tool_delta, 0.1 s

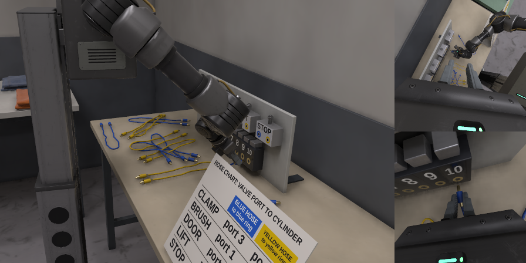R 168 618 1260, 56 79 26, 42 0 -91, 13. L 38 36 1350, 32 86 -39, -77 0 -63, 30. Base. Camera 687, 1 37 93, 100 -3 0

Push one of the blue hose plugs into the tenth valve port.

R502500502500499500487 L500500500 B500500500
